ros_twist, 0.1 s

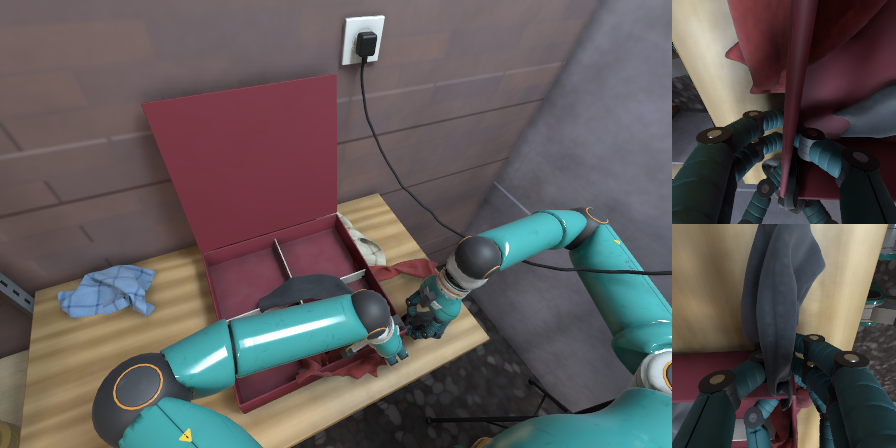R 394 -48 788, 1 25 -97, -100 2 0, 0, tips 0 -6 147, 12 7 148, -12 6 149. L 387 9 767, -1 -40 -91, 100 -2 0, 0, tips 0 9 144, 12 -6 146, -12 -6 146. Base. Camera 224 278 1447, 56 -34 -75, -43 -90 8

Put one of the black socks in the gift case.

right_twist: {linear: {x: -0.001, y: 0.001, z: 0.012}, angular: {x: 0.00, y: 0.00, z: 0.00}}
right_gripper: {position: 0.000}
right_thumb: {thumb_x: 0.000, thumb_y: 0.021, thumb_z: -0.020}
right_index: {index_x: 0.000, index_y: -0.021, index_z: -0.011}
right_middle: {middle_x: 0.000, middle_y: -0.015, middle_z: -0.015}
left_twist: {linear: {x: 0.000, y: 0.000, z: 0.000}, angular: {x: 0.00, y: 0.00, z: 0.00}}
left_gripper: {position: 0.000}
left_thumb: {thumb_x: 0.000, thumb_y: 0.000, thumb_z: 0.000}
left_index: {index_x: 0.000, index_y: 0.000, index_z: 0.000}
left_middle: {middle_x: 0.000, middle_y: 0.000, middle_z: 0.000}
cmd_vel: {linear: {x: 0.000, y: 0.000}, angular: {z: 0.00}}
